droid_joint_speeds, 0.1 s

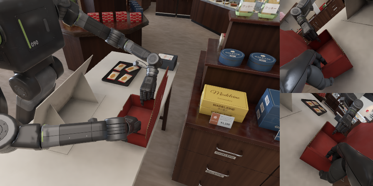R joints 50 33 -64 71 99 -60 -70, 483 -114 857, 1 11 -99, 3 99 11, 24, tips 15 19 124, 15 74 125, 6 42 71, -10 41 64, -22 40 58. L joints 48 30 -56 65 98 -68 -78, 489 124 856, 0 -15 -99, 3 99 -15, 23, tips 15 -19 125, 15 -74 126, 6 -41 70, -10 -40 64, -21 -39 58. Torso joints 390. Base. Camera 667 -560 1470, -22 75 -62, 96 29 1

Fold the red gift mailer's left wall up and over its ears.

[0.02, 0.01, 0.00, 0.02, 0.00, -0.02, 0.03, 0.74, 0.000, 0.000, 0.000, 0.000, 0.000, 0.000, -0.003, -0.003, 0.012, 0.000, 0.000, 0.000, 0.000, 0.000, 0.000, 0.01, 0.02, 0.00, 0.05, 0.00, -0.01, 0.05, 0.74, 0.000, 0.000, 0.000, 0.000, 0.000, 0.000, -0.001, -0.008, 0.011, 0.000, 0.000, 0.000, 0.000, 0.000, 0.000, -0.001, 0.000, 0.000, 0.00]
